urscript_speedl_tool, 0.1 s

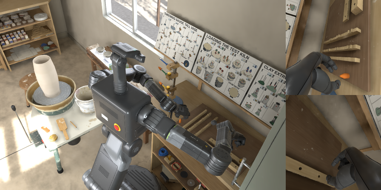R 549 1232 900, 13 96 -25, 86 2 51, 15, tips 15 25 124, 15 68 126, 7 43 74, -10 40 66, -21 39 60. L 261 1245 1155, 3 91 42, -100 0 6, 28, tips 15 -25 125, 23 -68 126, 6 -68 125, -10 -40 66, -21 -39 59. Base. Camera 1315, 0 67 74, 100 0 0

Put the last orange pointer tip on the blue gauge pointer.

speedl(in_tool([-0.093, 0.023, 0.024, 0.11, -0.09, 0.34]), a=5) # right
rq_move(214) # right
set_thumb([0.000, 0.000, 0.000]) # right
set_index([0.000, 0.000, 0.000]) # right
set_middle([0.000, 0.000, 0.000]) # right
set_ring([0.000, 0.000, 0.000]) # right
set_little([0.000, 0.000, 0.000]) # right
speedl(in_tool([0.001, 0.003, 0.000, 0.00, 0.00, 0.00]), a=5) # left
rq_move(183) # left
set_thumb([0.000, 0.000, 0.000]) # left
set_index([0.000, 0.000, 0.000]) # left
set_middle([0.000, 0.000, 0.000]) # left
set_ring([0.000, 0.000, 0.000]) # left
set_little([0.000, 0.000, 0.000]) # left
set_base([0.000, 0.000, 0.00])
